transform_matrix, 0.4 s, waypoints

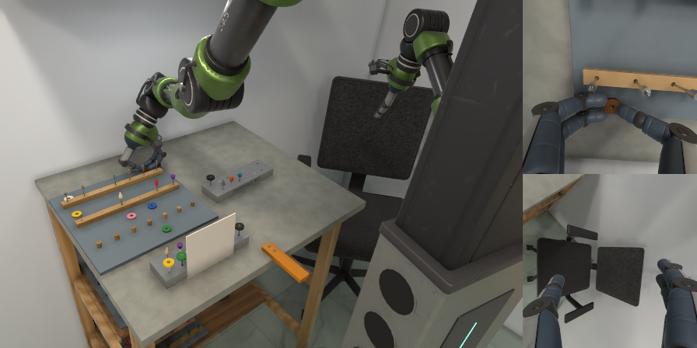R 430 -311 260, 73 -20 -65, 61 -23 76, 126, tips 0 -75 146, 12 74 147, -12 74 147. L 612 313 10, 0 0 -100, -26 96 0, 11, tips 0 17 129, 12 -12 131, -12 -10 131. Base. Camera -324 471 629, 72 -42 -55, -45 -89 9
right matrix: 0.298 0.611 0.734 0.430 0.953 -0.231 -0.195 -0.311 0.050 0.758 -0.651 0.260; gripper: 0.126; thumb: 0.000 -0.075 0.146; index: 0.012 0.074 0.147; middle: -0.012 0.074 0.147
left matrix: -0.965 -0.263 0.003 0.612 -0.263 0.965 0.002 0.313 -0.003 0.001 -1.000 0.010; gripper: 0.011; thumb: 0.000 0.017 0.129; index: 0.012 -0.012 0.131; middle: -0.012 -0.010 0.131
base: 0.000 0.000 0.000

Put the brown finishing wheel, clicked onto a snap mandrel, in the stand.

right matrix: 0.298 0.610 0.734 0.430 0.953 -0.230 -0.196 -0.311 0.049 0.758 -0.650 0.260
left matrix: -0.966 -0.258 0.001 0.610 -0.258 0.966 0.000 0.311 -0.001 0.000 -1.000 0.024; gripper: 0.000; thumb: 0.000 0.012 0.127; index: 0.012 -0.007 0.129; middle: -0.012 -0.009 0.130
